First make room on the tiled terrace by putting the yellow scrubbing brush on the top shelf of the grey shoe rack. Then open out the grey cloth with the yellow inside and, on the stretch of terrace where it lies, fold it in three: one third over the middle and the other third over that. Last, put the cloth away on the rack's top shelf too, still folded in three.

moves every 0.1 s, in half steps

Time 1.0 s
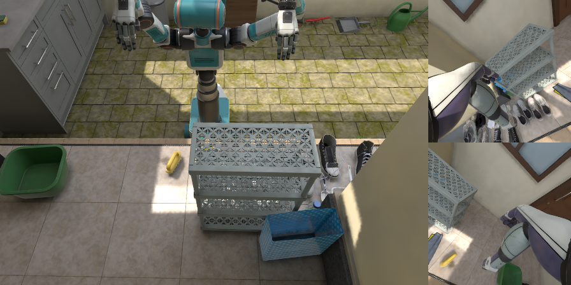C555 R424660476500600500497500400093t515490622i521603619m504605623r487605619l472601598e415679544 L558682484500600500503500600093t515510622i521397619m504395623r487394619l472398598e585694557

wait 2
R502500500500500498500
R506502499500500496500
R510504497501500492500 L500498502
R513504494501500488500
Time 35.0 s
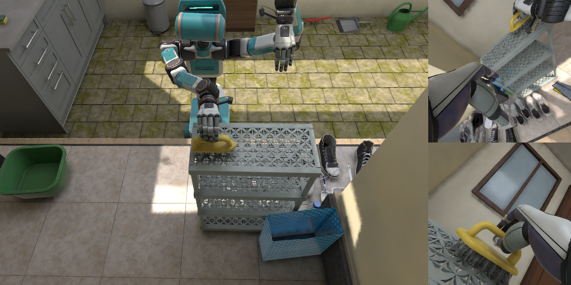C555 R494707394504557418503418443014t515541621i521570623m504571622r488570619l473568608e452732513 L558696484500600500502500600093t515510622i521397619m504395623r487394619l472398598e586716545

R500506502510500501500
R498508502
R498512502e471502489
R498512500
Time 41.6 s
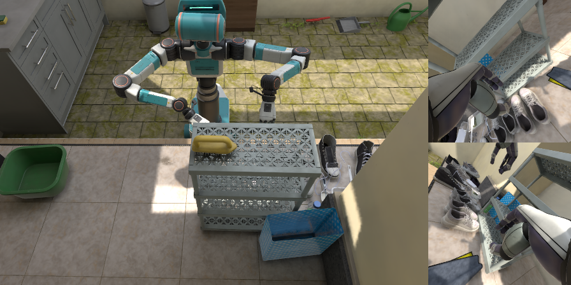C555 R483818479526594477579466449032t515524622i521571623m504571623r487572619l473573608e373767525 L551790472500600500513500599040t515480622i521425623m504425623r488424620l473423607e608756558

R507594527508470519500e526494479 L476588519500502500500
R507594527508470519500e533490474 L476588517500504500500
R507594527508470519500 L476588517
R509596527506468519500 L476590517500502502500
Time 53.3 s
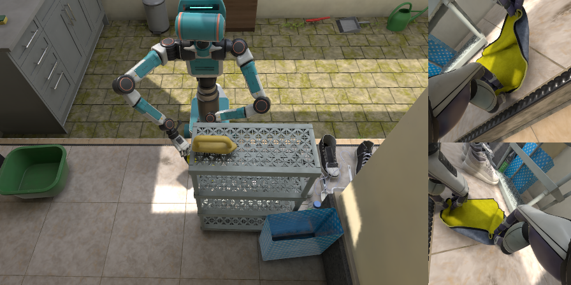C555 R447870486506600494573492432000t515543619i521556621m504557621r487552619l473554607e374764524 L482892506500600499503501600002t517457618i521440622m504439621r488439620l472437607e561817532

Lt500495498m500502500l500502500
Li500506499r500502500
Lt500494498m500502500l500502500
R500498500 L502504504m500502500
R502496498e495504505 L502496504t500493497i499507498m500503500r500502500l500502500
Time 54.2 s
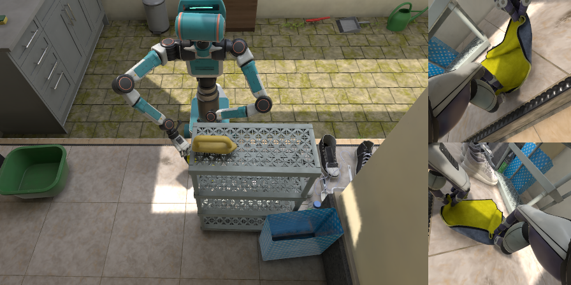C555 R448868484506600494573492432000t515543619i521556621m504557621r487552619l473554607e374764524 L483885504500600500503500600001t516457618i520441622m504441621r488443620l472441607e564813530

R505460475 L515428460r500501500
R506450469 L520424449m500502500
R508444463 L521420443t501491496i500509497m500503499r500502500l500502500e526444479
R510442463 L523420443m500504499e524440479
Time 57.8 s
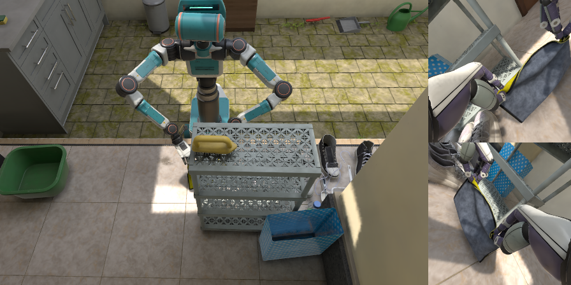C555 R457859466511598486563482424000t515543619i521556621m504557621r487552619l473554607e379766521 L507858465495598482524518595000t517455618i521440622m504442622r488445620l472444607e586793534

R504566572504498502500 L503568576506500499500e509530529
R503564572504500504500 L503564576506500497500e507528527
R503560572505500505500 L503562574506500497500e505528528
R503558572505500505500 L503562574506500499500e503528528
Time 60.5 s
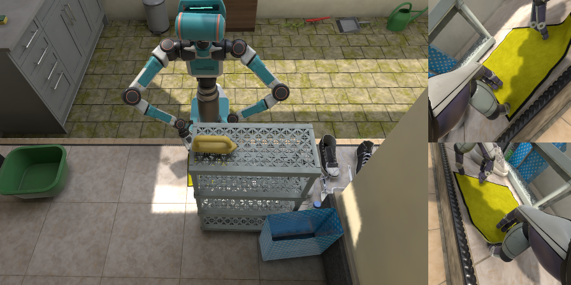C555 R458888499503600497564495423043t515519622i521576623m504577623r488577620l472578607e377790528 L508888500498600495524505597043t515482622i521423623m504423623r487423619l472422607e588807547

Ll500501500
R500498502 L500498500l500502501
hold
R500496500 L500496500l501500500
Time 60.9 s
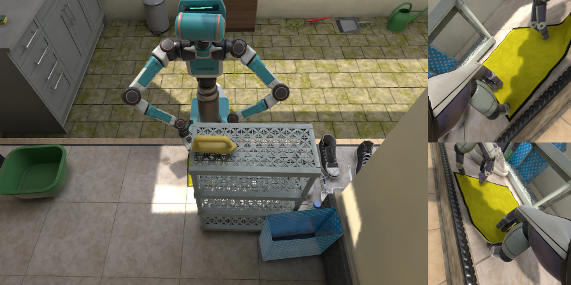C555 R458888500503600497564495423043t515519622i521576623m504577623r488577620l472578607e377790528 L508888500498600495524505597043t515482622i521423623m504423623r487423619l472423607e588807547

L500496500l500498500
R500496500
R500496500 L500496500
R500492500 L500492500
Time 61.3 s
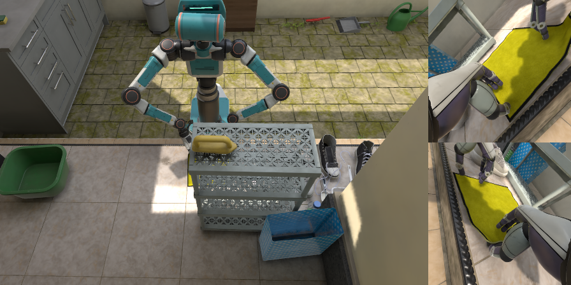C555 R458888499503600497564495423043t515519622i521576623m504577623r488577620l472578607e376790528 L508888500498600495524505597043t515482622i521423623m504423623r487423619l472421607e588806547

R500482500 L500482500
R500470498 L502470500e507482493
R499462492500506500500 L501462490500498500500
R495464478500514500500 L499462476502496500500
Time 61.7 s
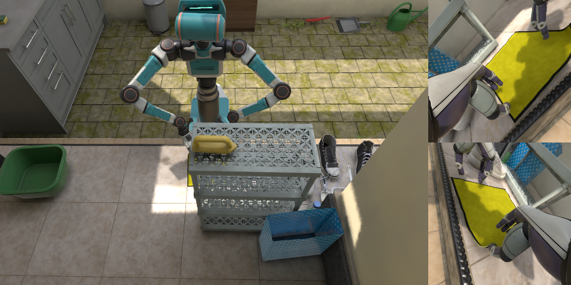C555 R458882499503600496562495422043t515519622i521576623m504577623r488577620l472578607e375786528 L509882499498600495524505597043t515482622i521423623m504423623r487423619l472421607e590803545

R494472464502522500500e505482489 L499472460502494498500
R492486449502530502500e514490484 L502486445502492498500
R491494441502536502500e520500484 L503494437502490500500
R489498439502538500500e522504485 L504498433504488500500
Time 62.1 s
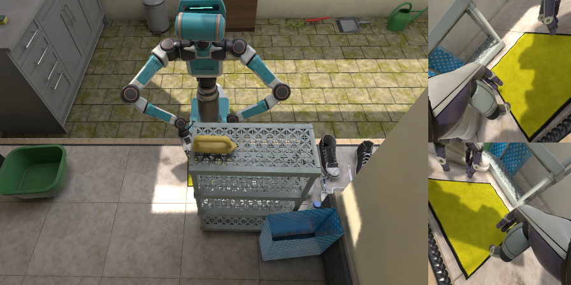C555 R456878488502600498544497410043t515519622i521576623m504577623r488577620l472578607e377784525 L509878488499600497518504598043t515482622i521423623m504423623r487423619l472421607e587801540

R489498439500538500500e524504485 L502498433504488500500
R489498439502538502500 L502496431502490500500
R491498439502538502500 L502498433502490500500
R491498439502538502500 L502498433502490498500
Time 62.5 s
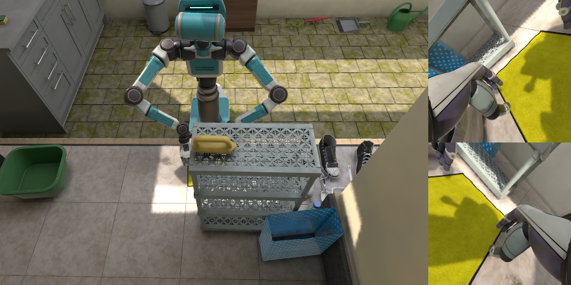C555 R453878475501600499517499401043t515519622i521576623m504577623r488577620l472578607e383785522 L509878473500600499510501600043t515482622i521423623m504423623r487423619l472421607e581801534

R490502437500532502500 L502502433502490498500e468498468
R492508432500524502500 L502508429500492500500e466498468
R494516432500516500500 L500516430e462504470
R496520432 L498522432e458508473
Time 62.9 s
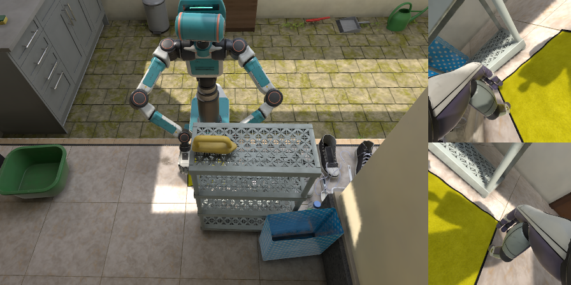C555 R452880460500600500497500400043t515519622i521576623m504577623r488577620l472578607e391787518 L509880458500600501504499600043t515482622i521423623m504423623r487423619l472421607e573801527

R497520442 L497522442
R499516460 L499516460
R499508478 L499506478
R499502492e509498495 L499500492
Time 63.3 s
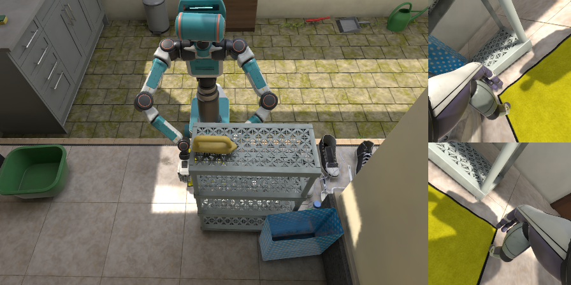C555 R451884451500600500497500400043t515519622i521576623m504577623r488577620l472578607e396790516 L509884448500600500504500600043t515482622i521423623m504423623r487423619l472421607e567802523

hold
R500498500
hold
L500500500
R502500502 L502502500500498500500
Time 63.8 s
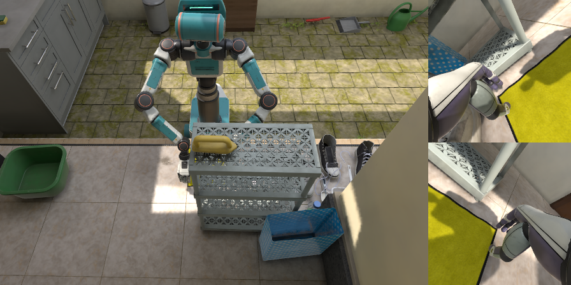C555 R451884450500600500497500400043t515519622i521576623m504577623r488577620l472578607e397789515 L509884448500600500504500600043t515482622i521423623m504423623r487423619l472421607e567802523

R508510497500498500500 L504510504500496500500
R513522492500496500500 L509520507500492500500
R515530492500494500500 L513530509500492500500
R513532494500494500500 L513532509500492500500
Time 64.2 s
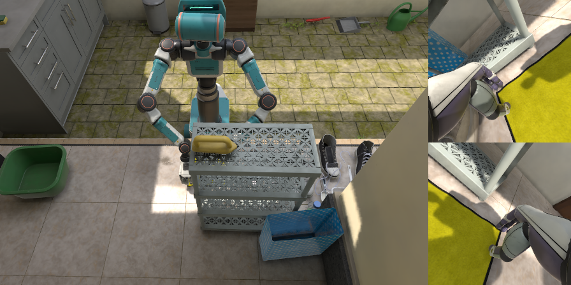C555 R453888449500600500500500400043t515519622i521576623m504577623r488577620l472578607e400792515 L511888449500600500500500600043t515482622i521423623m504423623r487423619l472421607e566805525

R508526497500496500500 L507526505
R502516498 L500516502
R500508500 L500506500
hold
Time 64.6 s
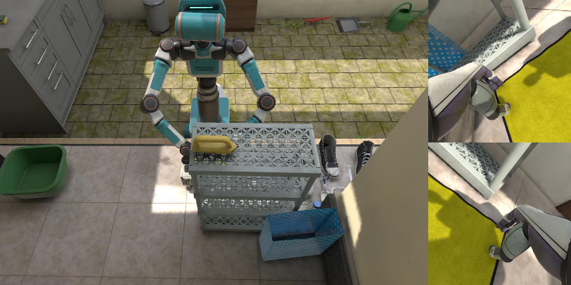C555 R455892449500600500501500400043t514518622i521576623m504576623r488577620l472578607e403794515 L512892450500600500498500600043t515482622i521424623m504424622r487423619l472421607e565807525

Rt501501500
Ri500501500
hold
L500506502m500499501
hold
R498506502t502502500 L500508502
Rt501502500i500498500m500499500r500498500l500498500 Lt500498500i500502500m500501500r500501500l500502500
Rt501505500i500495500m500495500r500495500l500495501 Lt500495500i500505500m500505500r500505500l500505501
hold
Lr500504500
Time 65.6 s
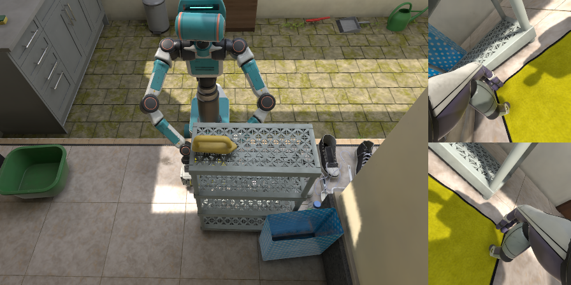C555 R455892449500600500501500400038t515520622i521572623m504573623r488573620l472574608e403795515 L512892450500600500498500600037t515480622i521427623m504427623r487427619l472425608e565807525

R498508502t500502500i500498500m501500500r500497500l500498500 Li500502500m501500500r500503500l500503500
Rt501509498i500494499m500498499r500494500l500495500 Lt501490498i500506499m500502499r500506500l500506500
Rt501516496i500490498m500496499l500495500 Lt502483496i499510498m500504499
Rt502517495i500490498m500495499r500496500 Lt502484495i499509498m500505499r500504500
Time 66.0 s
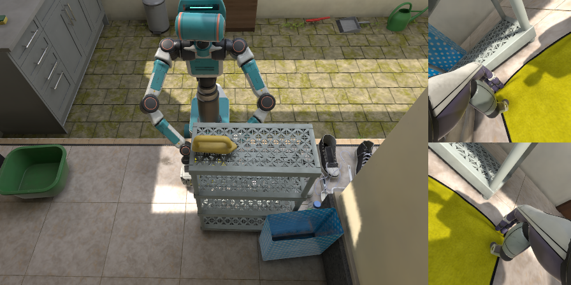C555 R455892449500600500501500400026t515528620i521567622m504570622r488568620l473569608e403795515 L512892449500600500498500600024t515471620i521433622m504430622r488432619l472431608e565807525

Rt501512497r500497500l500497500 Lt501489497i500507499m500504500r500503500l500502500
Ri500495499m500497500r500497500l500497500 Lt500494499i500505500m500504500r500503500l500503500
R500506502t500504500i500496500m500497501r500497500l500497500 L500506504i500504500r500503500
Rt500503500i500496500r500497500l500497500 L500508504t500496499i500505499m500504500r500504500l500504500
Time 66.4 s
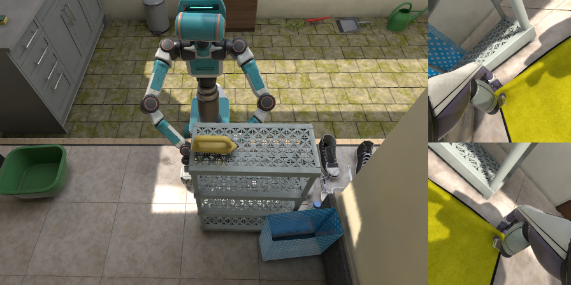C555 R455892448500600499501499400008t517539617i521559621m504565621r488564620l473566608e403795515 L512892449500600500498500600007t516460617i521440622m504436621r488436619l472434608e565807525

Rt500504499i500496499m500497500r500497500l500497500 Lr500504500l500504500
R498508504t500503500i500496500m500497500r500496500l500496500 Lt500500501i500502500r500504500l500504500
Rt500499501i500498500m500499500 L500508504t500503502i500500501m500500501
R498508504t499497501i500500501m500500501r500497500l500497500 Lt499505503i500499501l501502500
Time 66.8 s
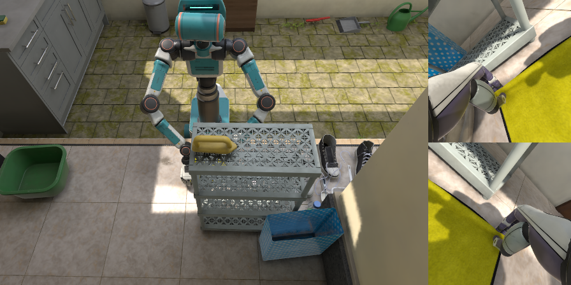C555 R455892448500600499501499400005t516539619i521557622m504561621r488560620l473562608e403795515 L512892449500600499498501600005t516460618i521442622m504439621r488441619l472439608e565807525

R498510504t500501500i500498499m500498501r500497500l500496500 Lt499502501i500501500m500500501r500502500l501502500
Rt500507498i500495498m500496500r500496500l500496500 L500510504t500493498i500505498m500504500r500503500l500503500
Rt501510497i499494498 Lt501489496i500507498m500505500r500503500l500503500
R499508506m500498500
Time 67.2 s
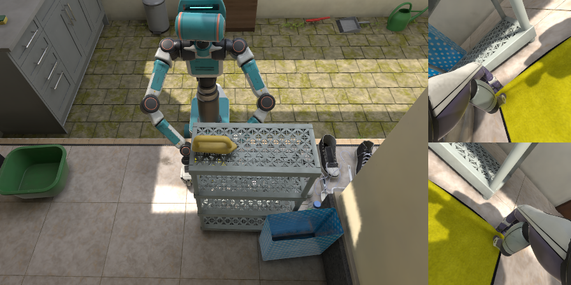C555 R455892448500600499501499400001t516541619i521556621m504557621r488556620l473557608e403795515 L512892449500600499498501600002t516460619i521443621m504442621r488444619l472442608e565807525

Ri499494498 Li500507498
Rt501508497i500493498 Lt501490496i500508497m500502500r500502500l500502500
Lt501489496m500502500
Rm500499500 Lr500502500
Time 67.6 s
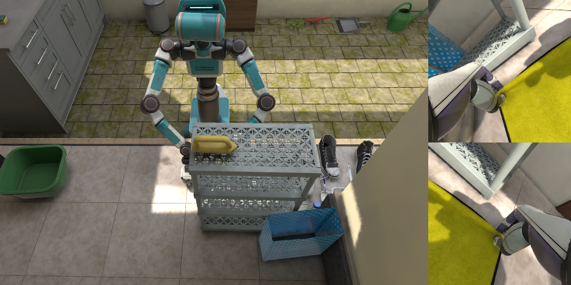C555 R455892448500600499501499400001t516541619i521557621m504557621r488555620l473557608e403795515 L512892449500600499498501600000t516459619i521443621m504444621r488446619l472444607e565807525

Rt501509496r500499500l500499500 Ll500501500
Ri500492497
hold
R498504504 L500506504
R501496506i499492498 L499498506500500500500
R503484510498500500500 L497484510498500500500
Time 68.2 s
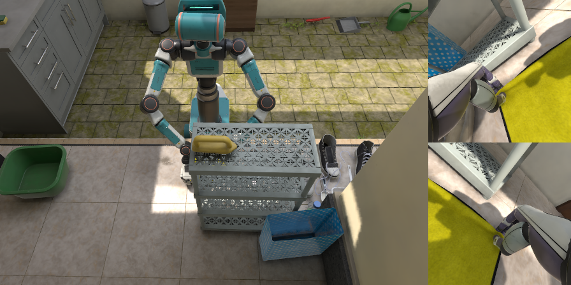C555 R455892449500600500501500400000t516541619i521557621m504557621r488554620l473556607e402795515 L511892450500600499498501600000t516458619i522442621m504444621r488447619l472445607e565807526

R506464515492500501500 L494466517494500501500
R505454526488500501500t501511496i500490497m500497500r500498500l500498500 L493454525488500499500
R503456540484500500500 L493456541484500498500
R500470554482500500500m500497500l500498500e458498519 L494470555482500500500
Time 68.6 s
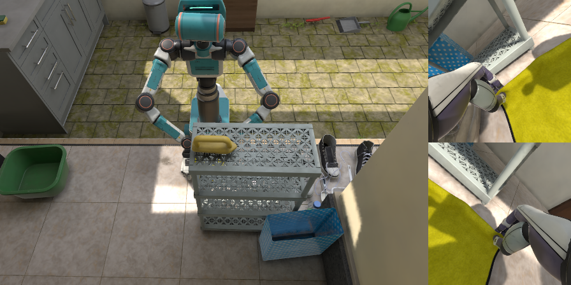C555 R456884454500600491502491400000t516541619i521556621m504556621r488553620l473555607e395793517 L510884455501600491498509600000t517458619i522442622m504444622r488447619l472445607e572807529

R498490565484500500500t501512495m500497499r500498500l500498500e466510522 L497490563482500500500e533510536
R497512563486500500500i499490496m500496499e475524523 L501512560486500500500e522516534
R496528551490500499500 L502528550492500499500e511520529
R496534535 L504532536496500500500
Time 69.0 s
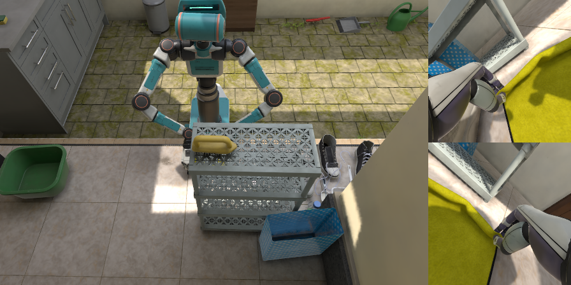C555 R455885466500598480501480402000t517542619i522557621m504555622r488551620l473553607e390797522 L510885467501598481498519598000t517458619i522442622m504443622r488447619l472445607e577810537

R498526520 L503524522
R497516510 L501516510
R498506504
hold
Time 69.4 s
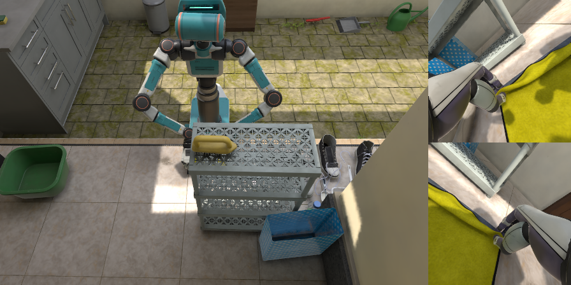C555 R455889469500598480501480402000t517542619i522557621m504555622r488551620l473553607e390799524 L511889470500598480497520598000t517458619i522442622m504443622r488447619l472445607e577812539

hold
hold
R500500500502500500500 L500500502502500500500
R500500500506500499500t500506498i499494499m500501500r499504501l499504501 L500500500506500499500t500497498i499505499m500498500r500496501l500496501
R500498500510500501500t499491501i499507501m500512501r499517502l498513501 L500498500512500501500t499510502i499493501m500489501r500489501l500490501
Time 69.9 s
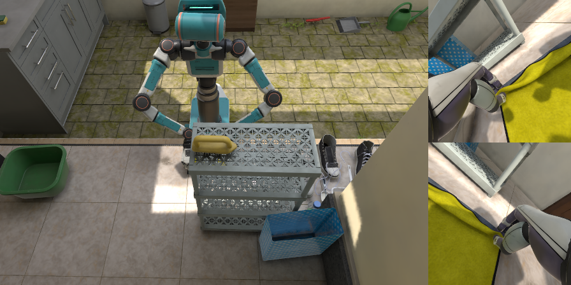C555 R455889469500599483501483401000t516542619i521557622m504556622r487553620l472555607e390799523 L511889470501599483497517599002t516459619i521442622m504442622r488444620l472443608e577812538

R500498500516500500500t499479503i499517502m500516501r499526501l499521501 L500498500516500500500t499521503i500483501m500484501r500480500l500480500
R500498500518500500500t499477502i500516501m500518500r501518500 L500498500518500500500t499522503i500482501l500485500
R500498498520500500500i500514500r501507499l501509500 L500498498520500500500m500490500r500491499l501491499
R502498498520500500500t500493500i500506499m500506500r501504498l501507499e508476483 L500498498520500502500r500494500l500494499
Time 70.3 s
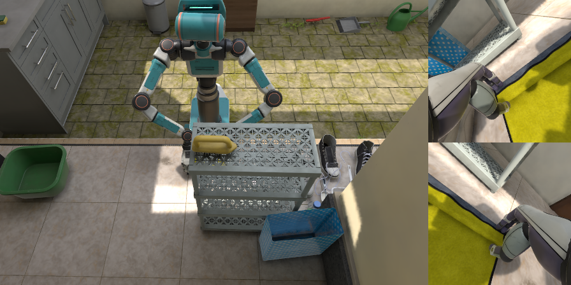C555 R455889469500600497501497400041t515519622i521575623m504575623r488574621l472574608e390796521 L510889470500600497497503600040t515480622i521424623m504426623r487427619l473426608e576809535

R502498498520500500500 L500498500520500502500r500496500
R500500500520500500500 L500500500520500500500
R498498502520500500500 L500498500520500500500e492482481
R499500508516500500500 L501500508516500500500
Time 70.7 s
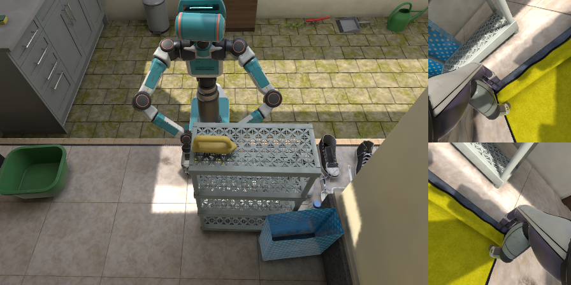C555 R455889470500599512501512401043t515518622i521577623m504576623r488577619l472579607e392791518 L511889471500599512497488599043t515482622i521424623m504424623r487423619l472422607e575806531

R500500516512500501500 L500500516512500501500l501500500
R500502532508500501500 L498502532508500501500
R499500544504500502500 L499500544504500500500
R498500555e481502510 L500500554
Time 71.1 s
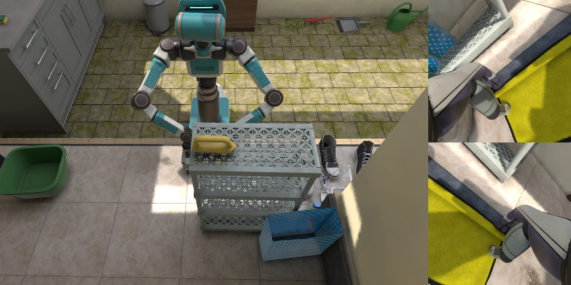C555 R455889478500599517501517401043t515518622i521577623m504576623r488577619l472579607e391791519 L510889479500599517497483598043t515482622i521424623m504424623r487423619l473422607e576805533

R497498559e477502513 L499498559500500500500
R495494561494498499500e472506517 L499494561494500501500
R493490561488498499500e470510522 L499490563488500499500
R492484555484498500500e471512526 L499484561484500500500
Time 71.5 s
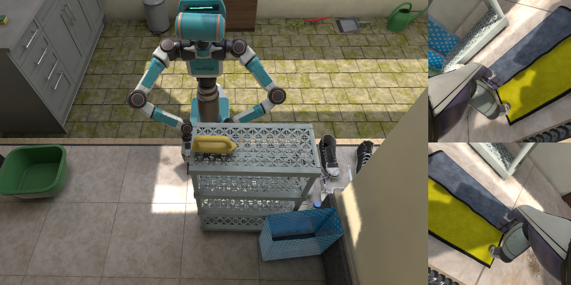C555 R454887490500599510502510401043t515518622i521577623m504576623r488577619l472579607e385792523 L510887492500599511497489599043t515482622i521424623m504424623r487423619l473422607e582807539

R492480549482498500500e473512525 L500480552482500500500
R494484537484498500500e480510520 L500484538484500500500
R497490525490500499500e488508514 L499490524490500499500
R497496510494500499500e495504505 L501494512
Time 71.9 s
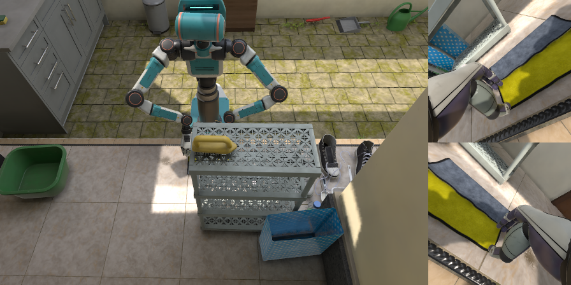C555 R453884497500600500503500400043t515518622i521577623m504576623r488577619l472579607e381794527 L510884499500600501497499600043t515482622i521424623m504424623r487423619l473422607e585808544

Re498502500 L501498506498500500500
hold
R500498500 L500500500
R500498500
hold
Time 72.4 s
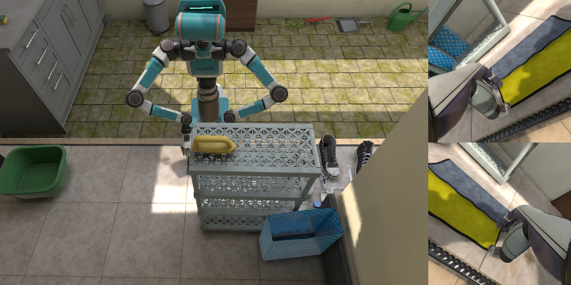C555 R452884497500600500503499400043t515518622i521577623m504576623r488577619l472579607e380794527 L510884499500600500497500600043t515482622i521424623m504424623r487423619l473422607e585808545

R500504500500502500500 L500504498
R500514502500504502500 L501516494498502500500
R502526502498506502500 L501526490498506500500e493502495
R502532502498506500500 L501532490498506500500
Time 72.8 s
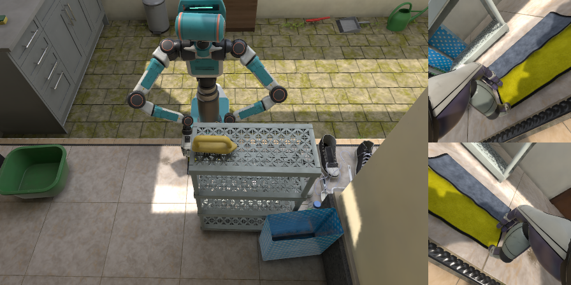C555 R453888497499600499500499400043t515518622i521577623m504576623r488577619l472579607e382797527 L510888497500600499500501600043t515482622i521424623m504424623r487423619l473422607e585809544

R500530502 L501528492498504500500
R500520502500502500500 L500522500
R500510500 L500510500
hold
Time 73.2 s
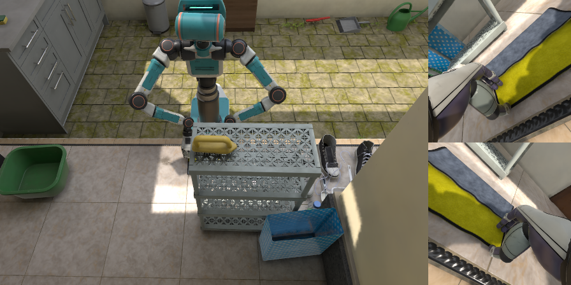C555 R453892497500600498498498400043t515518622i521577623m504576623r488577619l472579607e383800528 L511892497500600499501501600043t514482622i521424623m504424623r487423619l473422607e584810544

Lt501499500
hold
Rm500501500
hold
R500504500t499501500m501502500
Rt499501501
R500506502 Lt501499501m500499501
Rt500503500i500497500m500497500r500497500l500497501 Lt501497500i500503500m500503500r500504500l500505501
Rt501505500i500495500r500495500l500495501 L500506500t500495500i500505500m500505500r500505500
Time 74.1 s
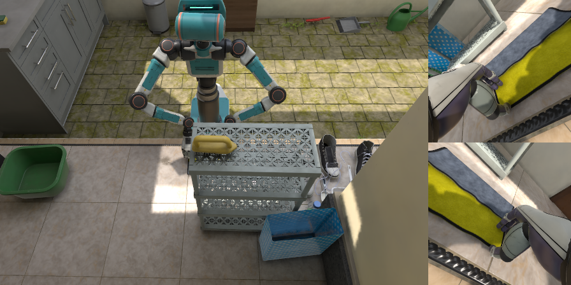C555 R453892497500600499498499400043t514519622i521576623m505577623r488577619l472578607e384800528 L511892497500600499501501600043t515482622i521424623m504424623r487424619l473423607e584810544

R498506500m499496500
Rt501505500m500496500r500497500
Ri501500500m500500501r500496500l500497500 Lt501499500m500499500r500501500
R496504500t502512498i500496500m500499500l500497500 Lt501493499i500504500m500501500r500504500l500504500
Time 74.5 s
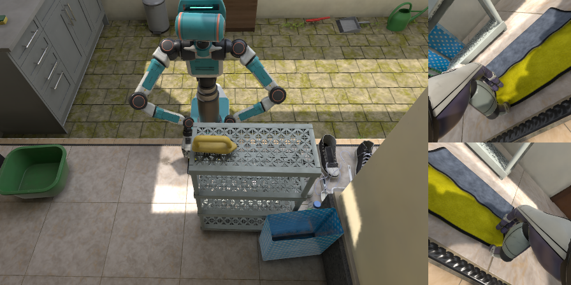C555 R453892497500600499499499400038t514519622i521572623m504572623r488572619l473573608e384800528 L510892497500600499501501600037t514480622i521428623m504428623r487428619l473427608e583810544

Rt502519495i500492499m500497499r500497500l500497500 L502504500t502486497i500507499m500504499r500505500l500505500
R498506500t502518495i499490499m500495499r500497500l500497500 Lt502481496i500510498m500506499r500505500
Rt501512496i500492498m500495499r500496500l500497500 Lt502485496i500509498m500506499r500504500l500503500
Ri500494499m500495500r500496500l500496500 L500504502i500507499m500505500r500504500l500503500
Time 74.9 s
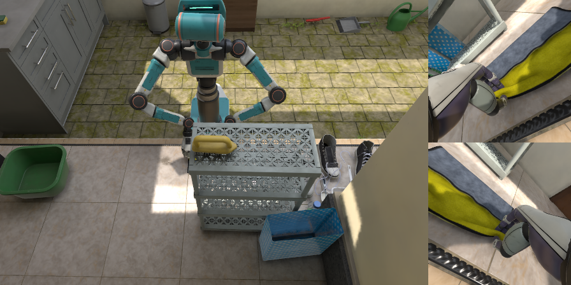C555 R453892497500600498499498400011t516539617i521564622m504568621r488567619l473569608e384800528 L511892496500600498501502600012t516463618i521438621m504433621r488434619l473432608e584810544

R498506504t500504499i500495499r500496500l500496500 L500504502t500495499i500505500m500504500r500504500l500504500
Rm500497500 L500506502i500504500m500503500r500504500l500504500
R498506502i500497500r500498500l500497500 Lt500497500i500504499m500503500r500504500l500504500
Rt500502500i500497500m500498500r500498500 Lt500499501i500503500r500504500l500504500
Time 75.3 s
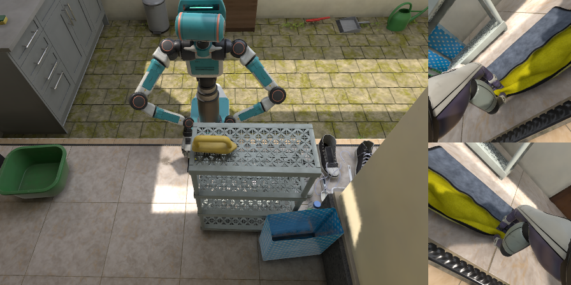C555 R453892497500600498499498400005t517542617i521560621m504563621r488563619l473565608e384800528 L511892496500600498501502600004t517459617i521442622m504438621r488439619l473437608e583810545

R498508504t500501501m500499501r499498500l500498500 L500506504t499502502i500501500m500501501l500503500
Rt500499501i500499500r499498500l500498500 L500508504t499504502i499500500r500503500l500503500
R498506504t500504499i500496499m500498500r500497500l500497500 Lt500497500i500504499m500503501r500504500l500504500
Rt501506498i500495499m500497500 Lt500493498i500506498m500504500r500504500
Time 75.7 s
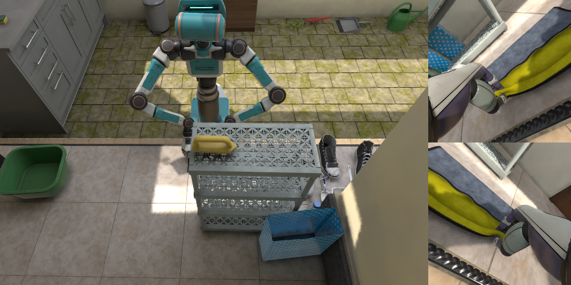C555 R453892497500600498499498400004t516541618i521559622m504561621r487560619l473562608e384801528 L511892496500600498501502600004t516461619i521443622m504440621r488443619l472441608e583811545

Rt501507498 L500506504t501490497i500508498m500505500l500503500
Ri500494499r500499500l500499500 Lt501490496r500502500l500503500
R498508504t501507497m500498500r500498500l500498500 L500508504t501490496i499508497
Rt501508497i500493498 Lt501489496i499509497m500504499r500502500l500502500
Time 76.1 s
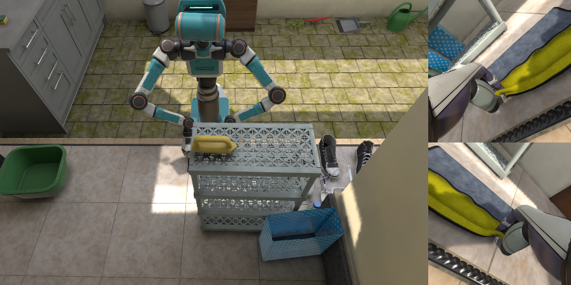C555 R453892497500600498498498400002t516542619i521558622m504559621r488558619l473560608e384801528 L510892496500600498501502600001t516459619i521443622m504443621r488446619l472445607e583811545

Rt501510497i500492498m500497501r500497500l500497500
Rm500497500
Rt501510496r500498500l500498500
Rt501511495i499491497m500497499r500497500l500498500
R498506502m500497500l500498500 L500506504
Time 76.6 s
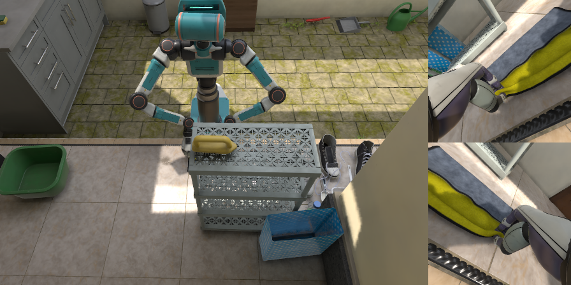C555 R453892497500600498499498400000t516542619i521558622m504557621r488554619l473556607e384801528 L510892496500600498501502600000t516458619i520443622m504444621r488448619l472446607e583811545

R500498502504500500500t501511496 L500498502504500500500
R502488498506500499500 L498488498506500499500
R503470488510500501500 L495470489510500499500
R505456477514500500500 L493456477514500500500
